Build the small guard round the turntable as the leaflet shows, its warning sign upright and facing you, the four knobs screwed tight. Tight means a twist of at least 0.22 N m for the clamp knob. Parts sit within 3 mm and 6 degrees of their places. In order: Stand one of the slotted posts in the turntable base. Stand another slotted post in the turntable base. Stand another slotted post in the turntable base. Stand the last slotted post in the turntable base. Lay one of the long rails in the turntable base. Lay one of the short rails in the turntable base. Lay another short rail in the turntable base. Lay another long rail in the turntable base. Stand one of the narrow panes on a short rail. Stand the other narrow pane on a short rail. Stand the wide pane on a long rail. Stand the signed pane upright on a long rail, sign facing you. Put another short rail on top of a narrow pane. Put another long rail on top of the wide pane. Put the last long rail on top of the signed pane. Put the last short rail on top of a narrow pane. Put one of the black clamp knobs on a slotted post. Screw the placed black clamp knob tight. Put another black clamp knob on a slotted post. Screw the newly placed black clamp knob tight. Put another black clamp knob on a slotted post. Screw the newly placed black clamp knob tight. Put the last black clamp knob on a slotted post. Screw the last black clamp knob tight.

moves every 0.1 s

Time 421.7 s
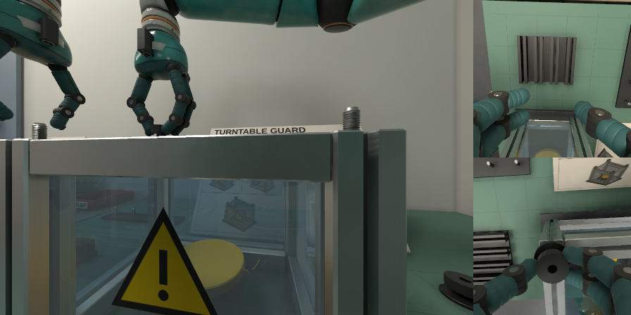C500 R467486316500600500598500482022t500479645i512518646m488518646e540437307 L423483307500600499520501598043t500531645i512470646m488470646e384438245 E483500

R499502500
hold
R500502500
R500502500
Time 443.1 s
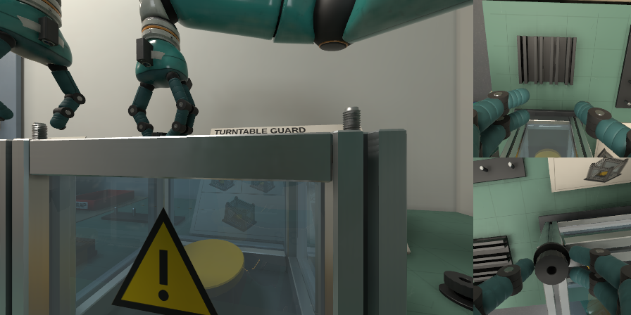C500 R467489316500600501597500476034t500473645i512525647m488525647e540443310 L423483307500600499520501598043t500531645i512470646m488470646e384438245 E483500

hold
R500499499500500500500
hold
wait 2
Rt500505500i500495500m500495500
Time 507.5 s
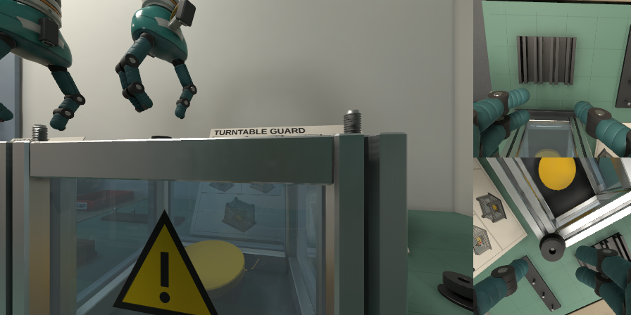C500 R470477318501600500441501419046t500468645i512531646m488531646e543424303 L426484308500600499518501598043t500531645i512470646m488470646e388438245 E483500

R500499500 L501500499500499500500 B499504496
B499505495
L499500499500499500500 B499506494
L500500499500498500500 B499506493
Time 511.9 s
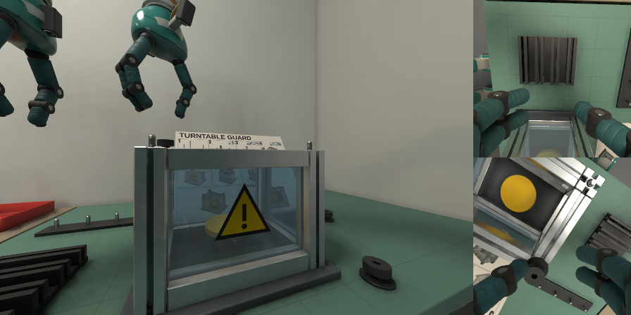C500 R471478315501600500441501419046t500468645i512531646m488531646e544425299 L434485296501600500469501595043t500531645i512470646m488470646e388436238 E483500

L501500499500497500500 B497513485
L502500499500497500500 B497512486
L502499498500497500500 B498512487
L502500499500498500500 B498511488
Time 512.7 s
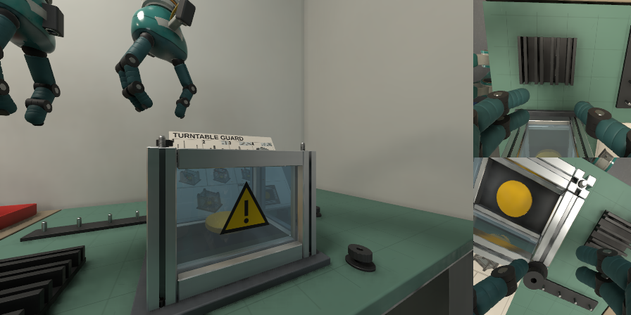C500 R468477316501600500440501420046t500468645i512531646m488531646e540425301 L432484297500600500462501592043t500531645i512470646m488470646e384435240 E483500

L501500500500498500500 B498508491
L501500500500498500500 B499507492
L502500499 B499506493
L502500499500499500500 B499506494
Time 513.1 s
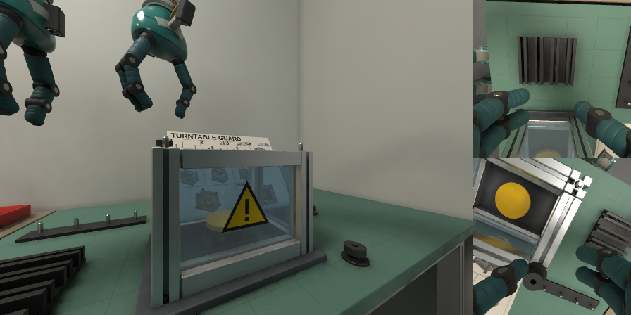C500 R472479314501600500440501420046t500468645i512531646m488531646e544426298 L436486295500600500460501592043t500531645i512470646m488470646e388437239 E483500

B499505495
L500500500500499500500 B499504495
B499503496
L501500500500499500500 B499502497
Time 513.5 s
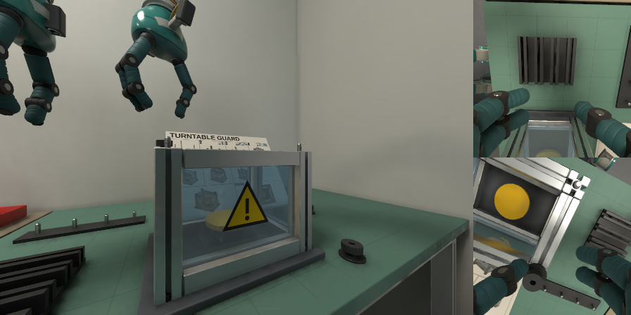C500 R469477316501600500440501420046t500468645i512531646m488531646e541425300 L434484297500600500459500591043t500531645i512470646m488470646e385435241 E483500

B500502498
hold
hold
hold
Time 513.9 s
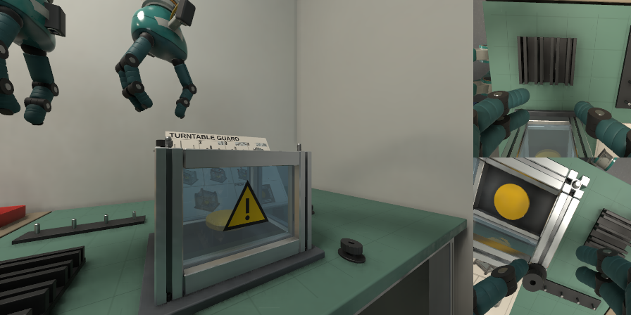C500 R469477316501600500440501420046t500468645i512531646m488531646e541425300 L434484297500600500458500591043t500531645i512470646m488470646e385435240 E483500

hold
hold
hold
R503500502500498500500t500501500i500499500m500499500
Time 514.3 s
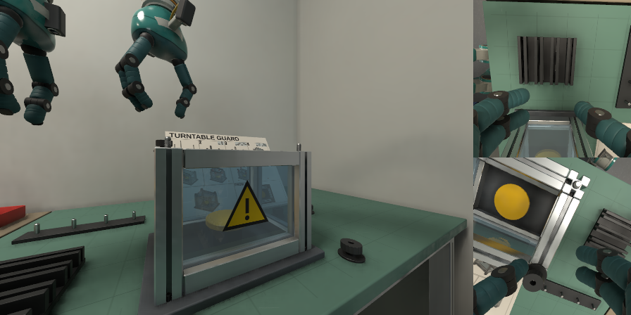C500 R469477316501600500440501420046t500468645i512531646m488531646e541425300 L434484297500600500458500591043t500531645i512470646m488470646e385435240 E483500

R506501504500495500500t500503500i500498500m500498500
R510501506500493500500t500501500i500499500m500499500
R513500508500490500500t500504500i500498500m500497500
R517500511500487500500t500499500i500500501m500500501
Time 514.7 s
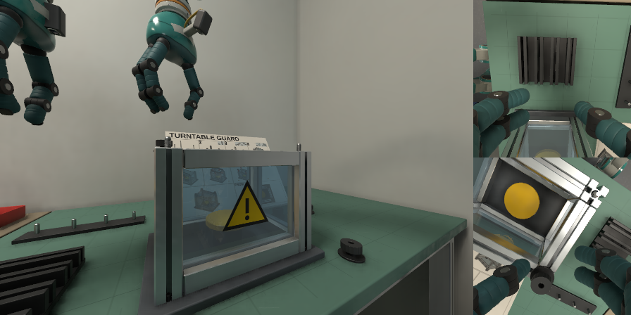C500 R473477319501600501449501414043t500470645i512530646m488530646e545425302 L434484297500600500458500591043t500531645i512470646m488470646e385435240 E483500

R519501513500486500500t500499500m500501500
R522500515500484500500m500501500
R523499516500482500500
R523500516500481500500
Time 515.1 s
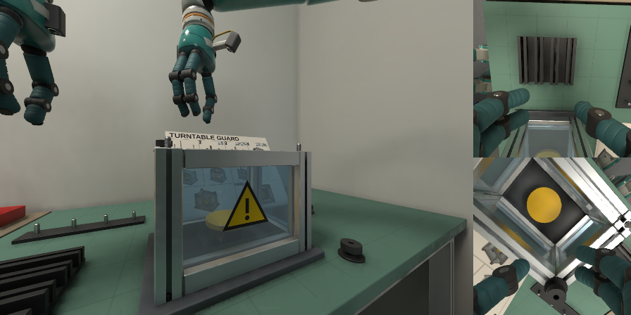C500 R483477326500600501475501403044t500469645i512530647m488530647e553428305 L434484297500600500458500591043t500531645i512470646m488470646e385435240 E483500

R523500515500482500500
R524500514500482500500
R524500514500481500500
R524500515500481500500
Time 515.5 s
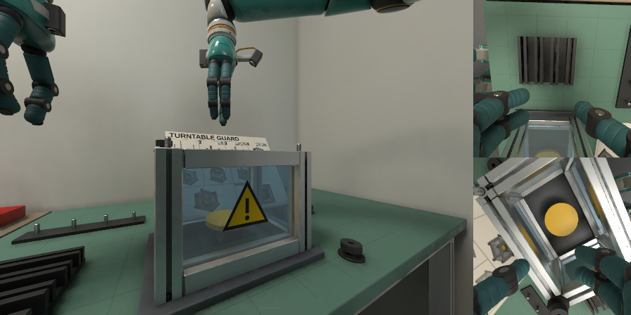C500 R494477332500600501503501400044t500469645i512530647m488530647e562431306 L434484297500600500458500591043t500531645i512470646m488470646e385435240 E483500

R524501515500482499500
R524500515500482499500
R523500515500482500500
R524500515500482500500
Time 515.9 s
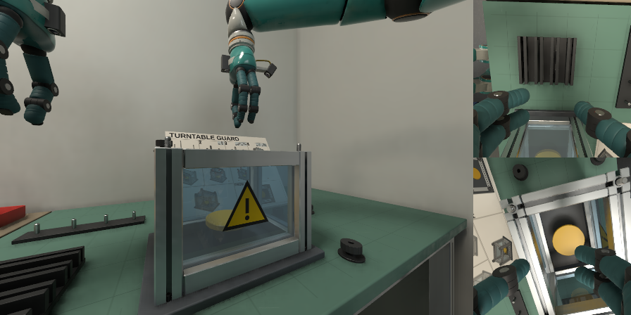C500 R504477339500600501530501405044t500469645i512530647m488530647e569434307 L434484297500600500458500591043t500531645i512470646m488470646e385435240 E483500

R525500516500482500500
R524500516500481500500e514503499
R524501516500481500500
R524503516500482500500
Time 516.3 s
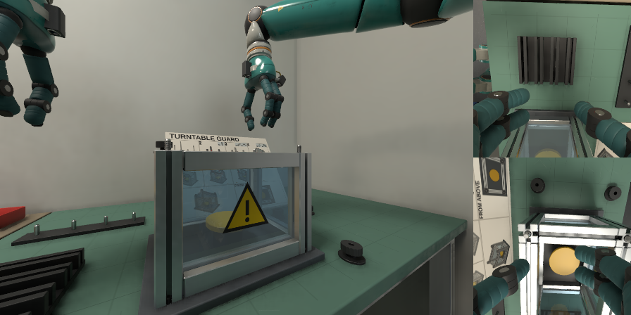C500 R515478346500600500556501417044t500469645i512530647m488530647e576436307 L434485297500600500458500591043t500531645i512470646m488470646e385435240 E483500

R525506517500482500500
R525506517500481500500
R525507517500481500500
R524508517500482500500
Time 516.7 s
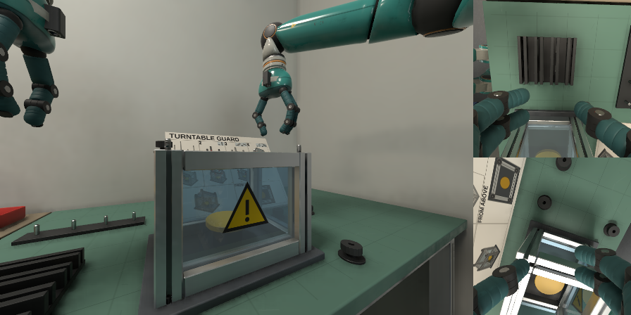C500 R526481353499600500577501436044t500469645i512530647m488530647e582440307 L434485297500600500458500591043t500531645i512470646m488470646e385435240 E483500

R524508517501482500500
R525508517501481499500
R525509517500481499500
R525510517500482500500
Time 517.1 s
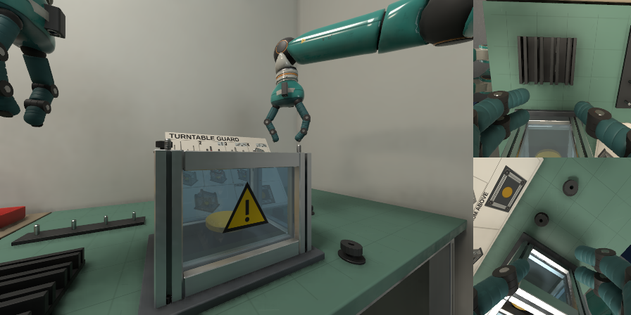C500 R536484360500600500590500457044t500469645i512530647m488530647e585444307 L434485297500600500458500591043t500531645i512470646m488470646e385435240 E483500

R525509517500482500500
R525509517500481500500
R524510516501481500500
R521514514501482500500
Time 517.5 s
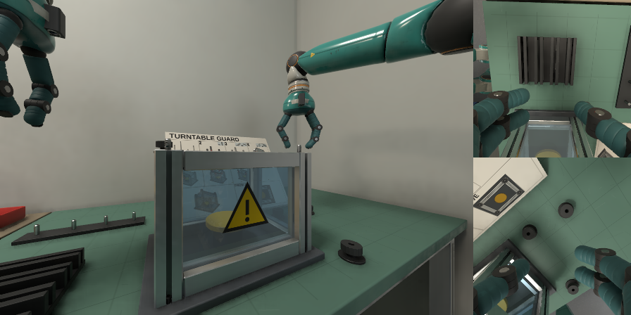C500 R548489368499600500599501487044t500469645i512530647m488530647e588447307 L434485297500600500458500591043t500531645i512470646m488470646e385435240 E483500

R518517513500482500500
R516523511500483500500
R513527508501483500500
R510531505501483500500e509509499
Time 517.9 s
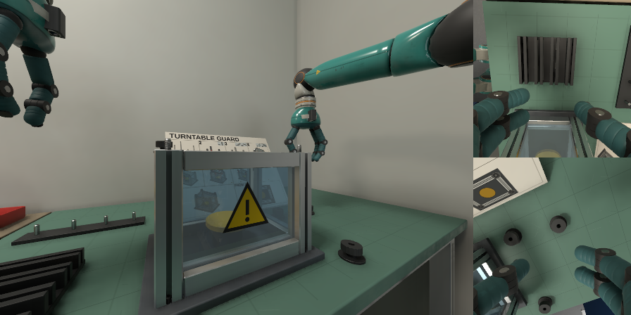C500 R554500372499600500599501513044t500469645i512530647m488530647e591452308 L434485297500600500458500591043t500531645i512470646m488470646e385435240 E483500

R508533504500484500500
R506536503500485500500
R504538503500485500500
R503538503500486500500
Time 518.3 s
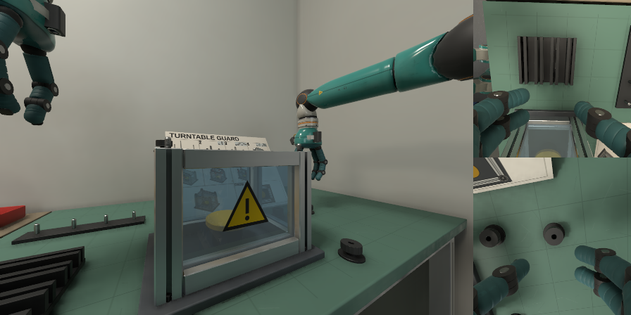C500 R557516374499600500593501536044t500469645i512530647m488530647e593457308 L434484297500600500458500591043t500531645i512470646m488470646e385435240 E483500

R503535503501489500500
R502529501501493500500
R500523500
R499517500
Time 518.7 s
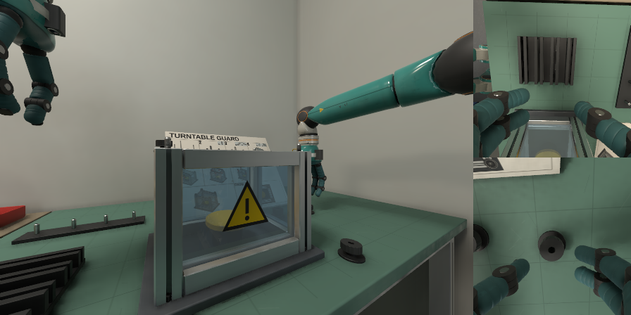C500 R557528374499600500590500544044t500469645i512530647m488530647e594463309 L434484297500600500458500591043t500531645i512470646m488470646e385435240 E483500

R500513500
R500507499
hold
hold
hold
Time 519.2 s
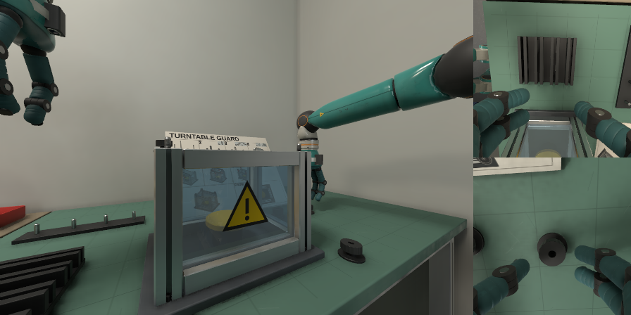C500 R557530374499600500590500544044t500469645i512530647m488530647e594464309 L434484297500600500458500591043t500531645i512470646m488470646e385435240 E483500

hold
R500500501
R500501501
R500503501
R500504501
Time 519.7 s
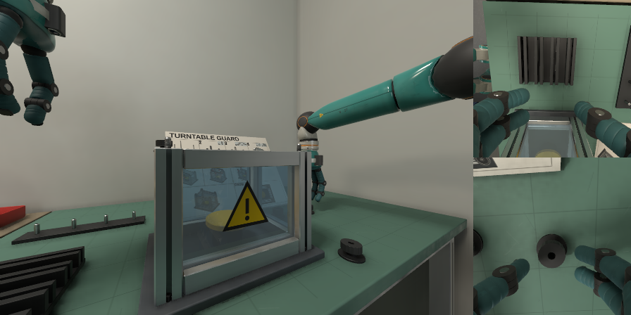C500 R557531375499600500590501544044t500469645i512530647m488530647e594464309 L434484297500600500458500591043t500531645i512470646m488470646e385435240 E483500

R500505501
R500505501499500499500
R500505501
R500505501
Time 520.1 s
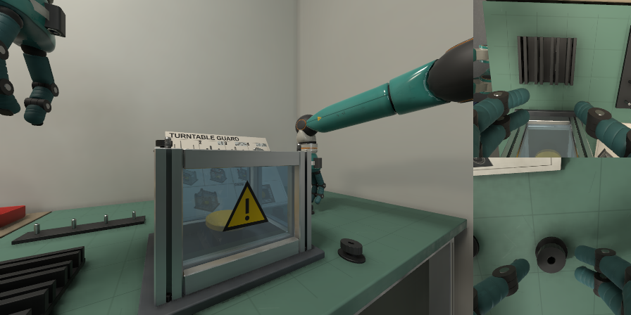C500 R557533375500600499590500544044t500469645i512530647m488530647e592465310 L434484297500600500458500591043t500531645i512470646m488470646e385435240 E483500

R501505501
R500506500
R500506500
R500506500
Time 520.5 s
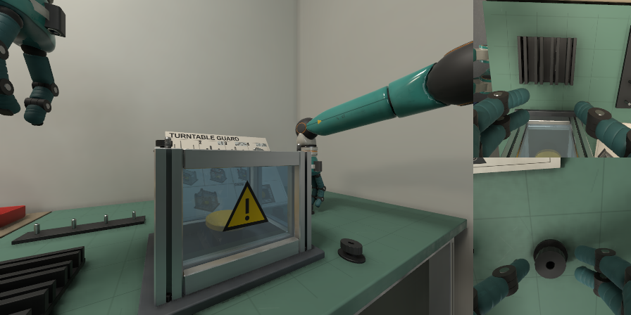C500 R557535375500600499590500544044t500469645i512530647m488530647e592467310 L434484297500600500458500591043t500531645i512470646m488470646e385435240 E483500

R500505500
R499504500
R499503500
R500502500
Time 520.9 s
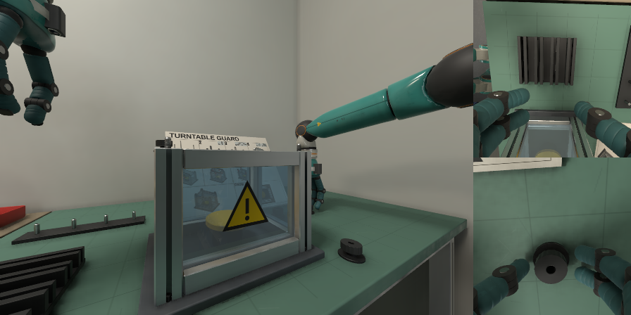C500 R557537375500600499590500544044t500469645i512530647m488530647e592467310 L434484297500600500458500591043t500531645i512470646m488470646e385435240 E483500

hold
hold
Rt500504500i500495500m500496500
Rt500505500i500494499m500495500
Ri500494499m500495500
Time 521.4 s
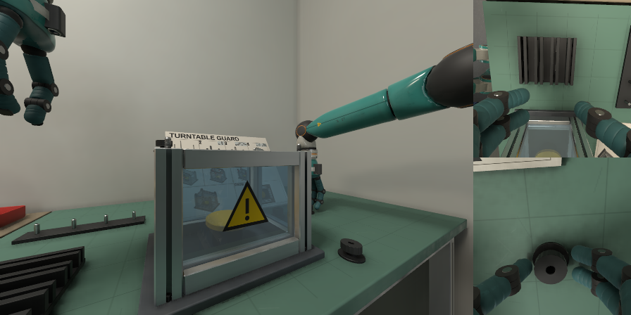C500 R557537375500600499590500544037t500473645i512526647m488526647e592467310 L434484297500600500458500591043t500531645i512470646m488470646e385435240 E483500

Rt500505500i500494500m500495500
Rt500504500m500495500
Rt500504500i500495500m500495500
Rt500504500i500495500m500495500
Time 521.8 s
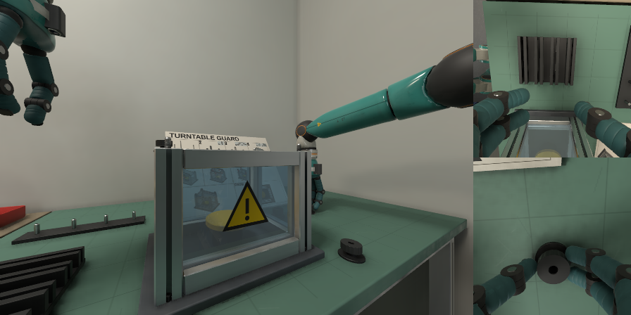C500 R557537375500600499590500544028t500477645i512521647m488522647e592467310 L434484297500600500458500591043t500531645i512470646m488470646e385435240 E483500

Rt500504500i500495500m500495500
Rt500501500i500499500m500499500
Rt500505498i500496498m500496498
Rt500511496i500492497m500492497
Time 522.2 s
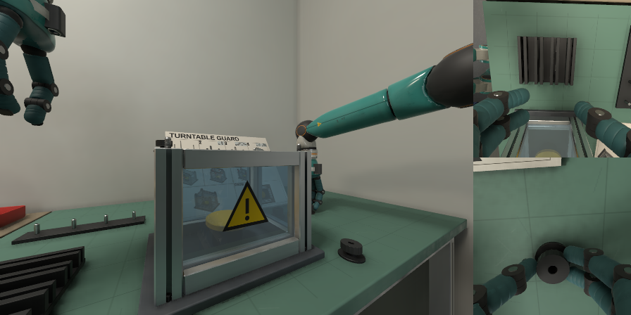C500 R557537375500600499590500544025t500478645i512519647m488520647e592467310 L434484297500600500458500591043t500531645i512470646m488470646e385435240 E483500

Rt500513495i500490496m500490496
Ri500491497
Rt500512496i500490497m500490497
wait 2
R500496500
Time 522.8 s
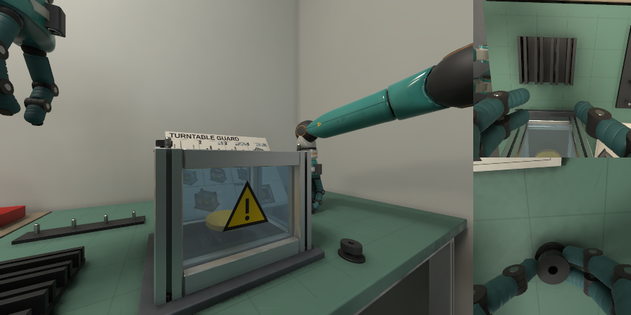C500 R557537375500600499590500544023t500479645i512518646m488519646e592467310 L434484297500600500458500591043t500531645i512470646m488470646e385435240 E483500

R500491500
R500486499
R500483499
R500479500500499500500
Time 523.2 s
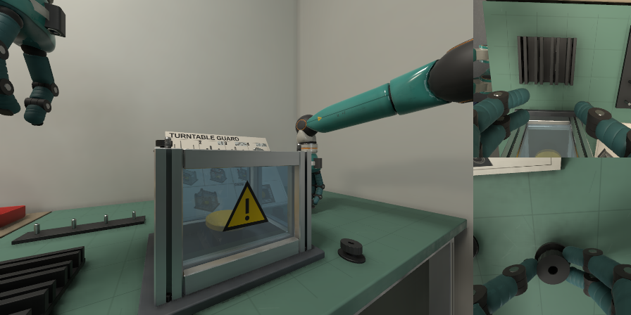C500 R557532375500600500590500544023t500479645i512518646m488519646e593465310 L434484297500600500458500591043t500531645i512470646m488470646e385435240 E483500

R500475500500498500500
R500471500500496500500
R499469499500492500500e499484497
R497467498500487500500
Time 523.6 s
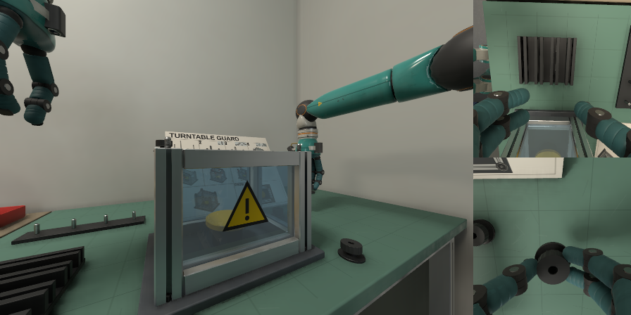C500 R557520375500600500587500550023t500479645i512518646m488519646e593460309 L434484297500600500458500591043t500531645i512470646m488470646e385435240 E483500

R495467497500484500500
R495467496500483500500
R495467495500482500500
R495468495500482500500
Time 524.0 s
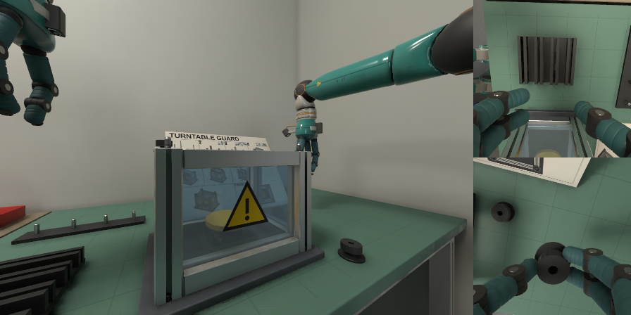C500 R555505373500600500571500570023t500479645i512518646m488519646e592454308 L434484297500600500458500591043t500531645i512470646m488470646e385435240 E483500

R495469495499482500500
R494469495499482500500
R493470495500482500500
R492473492500482500500
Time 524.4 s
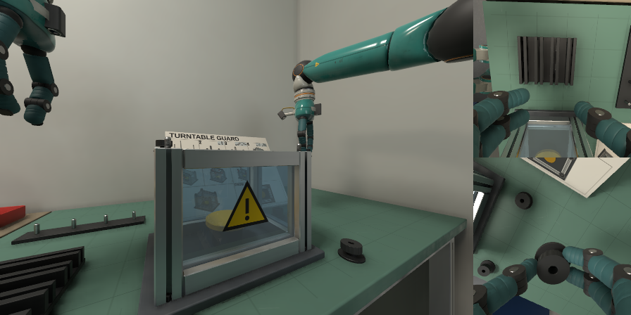C500 R552491371500600500549500587023t500479645i512518646m488519646e589449308 L434484297500600500458500591043t500531645i512470646m488470646e385435240 E483500

R490476489500482500500
R487479487500482500500
R484483484500482500500
R481487481500482500500
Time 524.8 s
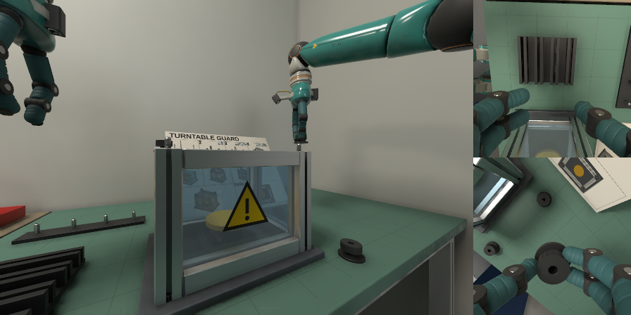C500 R547482365500600500523500597023t500479645i512518646m488519646e589446307 L434484297500600500458500591043t500531645i512470646m488470646e385435240 E483500

R479491479500482500500
R476496477499482500500e499495498
R474500475499482500500e499495498
R474501474500482501500
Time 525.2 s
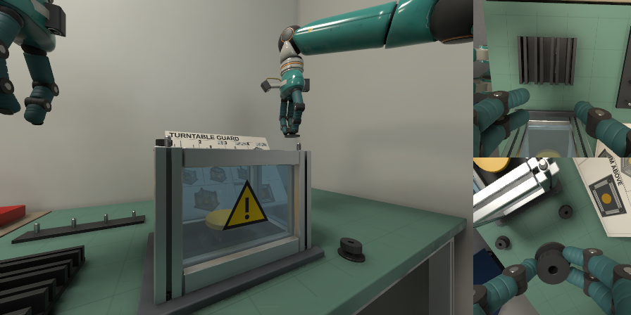C501 R539481356500600500496500600023t500479645i512518646m488519646e591444307 L436485297500600500458501591043t500531645i512470646m488470646e388436241 E483500

R474500474500482501500
R474500473500482500500
R474499473500482500500
R475498473499483500500
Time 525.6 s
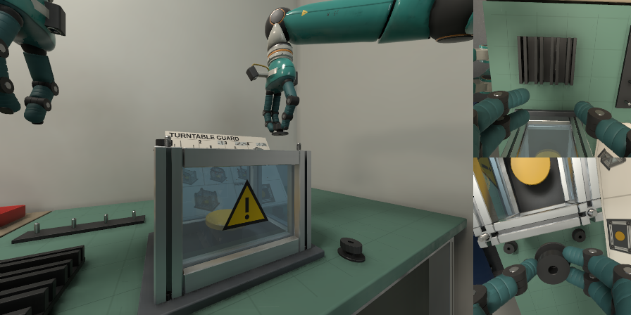C501 R528481344500600501469499595023t500479645i512518646m488519646e590444307 L436485297500600500458500591043t500531645i512470646m488470646e388436241 E483500

R475498474499482500500
R474498474500482500500
R474498474500482501500
R474498473500482501500e486494502
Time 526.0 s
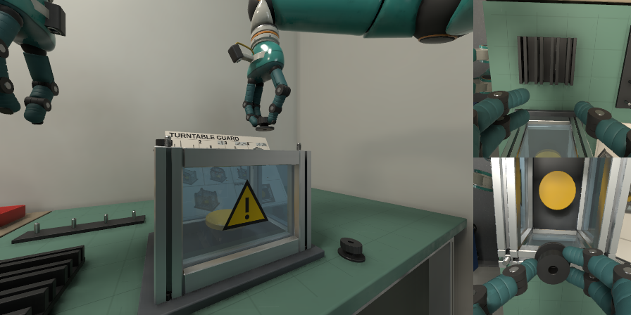C501 R517480332500600500444500583023t500479645i512518646m488519646e585443309 L436485297500600500458500591043t500531645i512470646m488470646e388436241 E483500

R474499473500482500500
R474499472499482500500
R474498472499482500500
R475499473500482500500
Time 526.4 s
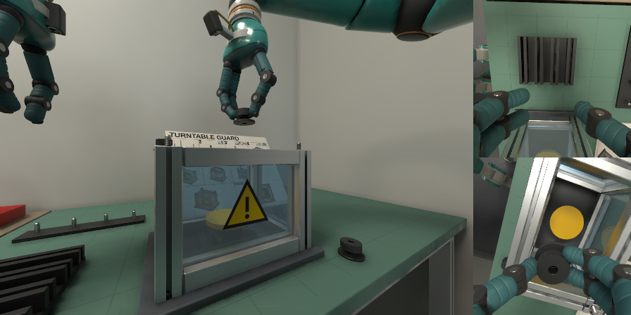C501 R506479322500600500426500567023t500479645i512518646m488519646e577441310 L436485297500600500458500591043t500531645i512470646m488470646e388436241 E483500

R475500474500482500500
R474500473500483500500
R474500473500483500500e476494500
R475499473500483501500
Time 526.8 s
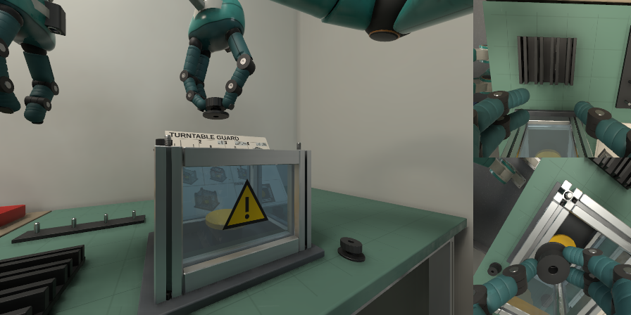C501 R494479308500600501409500542023t500479645i512518646m488519646e566439311 L436485297500600500458500591043t500531645i512470646m488470646e388436241 E483500

R476499475500485501500
R478503478499491500500
R481506483499496500500
R488510489
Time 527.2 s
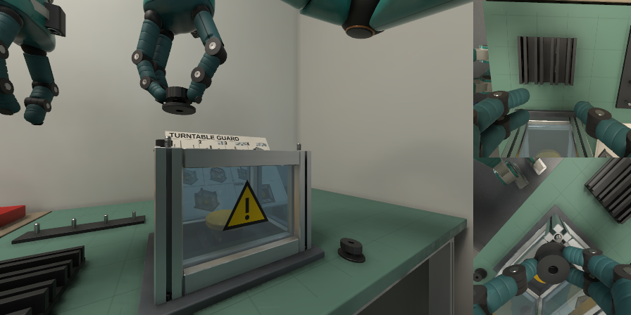C501 R484480299500600500404500527023t500479645i512518646m488519646e556439311 L436485297500600500458501591043t500531645i512470646m488470646e388436241 E483500

R494512494
R498511498
R499509499
R499506500
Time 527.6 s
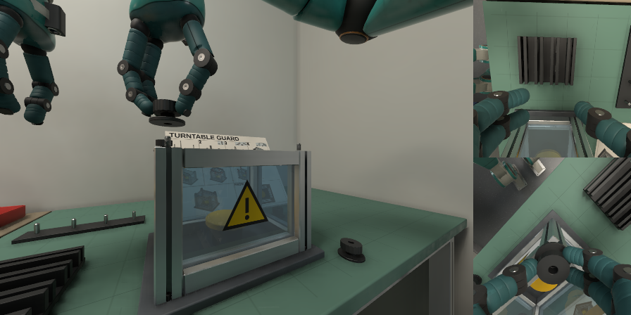C501 R482485297500600500404500527023t500479645i512518646m488519646e555441312 L436485297500600500458500591043t500531645i512470646m488470646e388436241 E483500

R500502500
hold
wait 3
R500500501
hold
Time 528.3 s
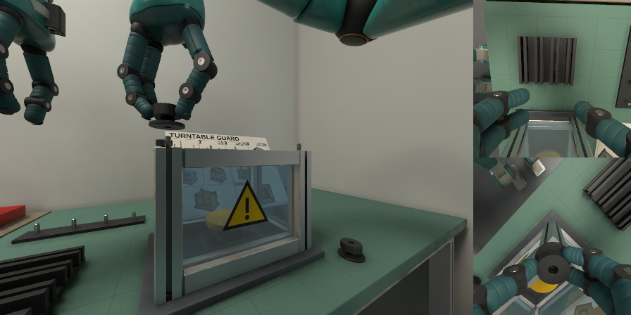C501 R482485297500600500404500527023t500479645i512518646m488519646e555442312 L436485297500600500458500591043t500531645i512470646m488470646e388436241 E483500

R500501502501500499500
R499501503
R499502502
R500503501
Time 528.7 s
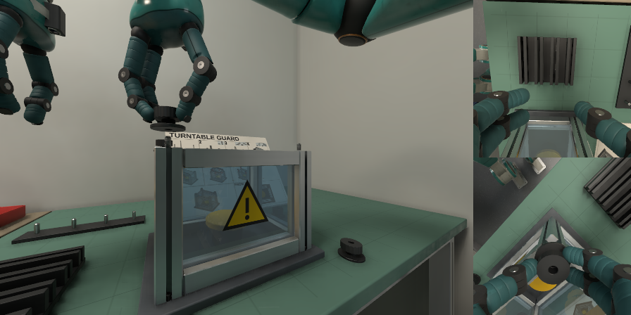C501 R482486298500600501404500527023t500479645i512518646m488519646e554442312 L436485297500600500458500591043t500531645i512470646m488470646e388436241 E483500

R500503500
R500502500
R500502500
R500503500
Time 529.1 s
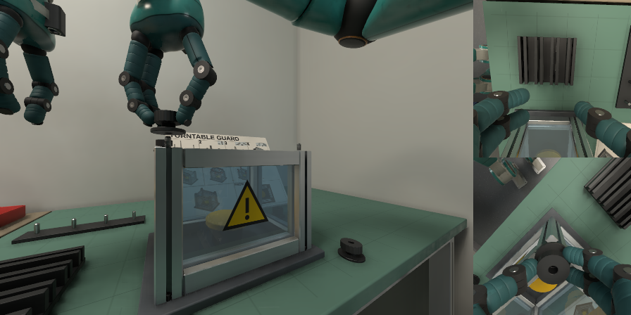C501 R482487298500600501404500527023t500479645i512518646m488519646e554442312 L436485297500600500458500591043t500531645i512470646m488470646e388436241 E483500

R500503500
R500503501
R500503501
R500503500
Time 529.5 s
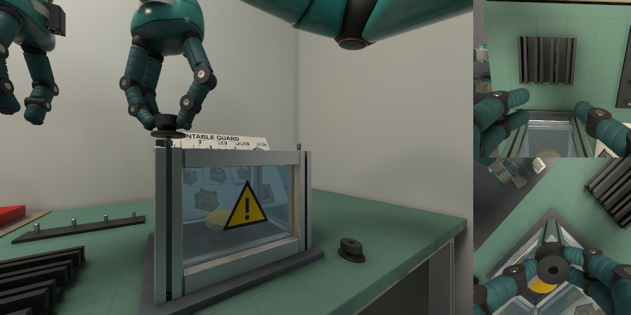C501 R482488298500600501404500527023t500479645i512518646m488519646e554443313 L436485297500600500458500591043t500531645i512470646m488470646e388436241 E483500

R500504500
R500500500
hold
hold
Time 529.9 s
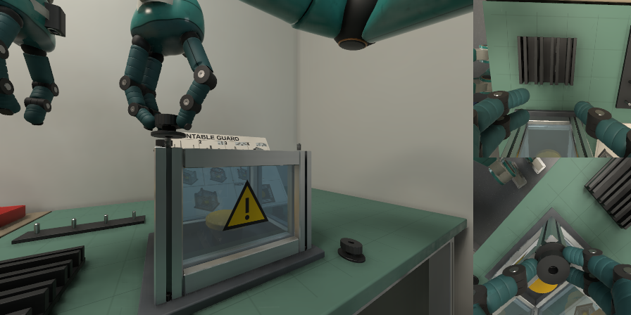C501 R482488298500600501404500527023t500479645i512518646m488519646e554443313 L436485297500600500458501591043t500531645i512470646m488470646e388436241 E483500

hold
hold
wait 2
R500500499
R500501499
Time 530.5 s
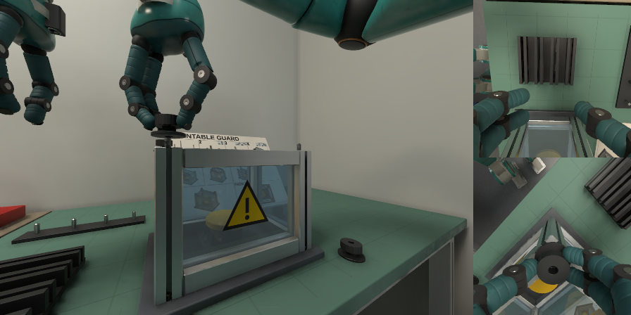C501 R482488298500600501404500527023t500479645i512518646m488519646e554443313 L436485297500600500458500591043t500531645i512470646m488470646e388436241 E483500

R500501499
R500501499
hold
R500500498
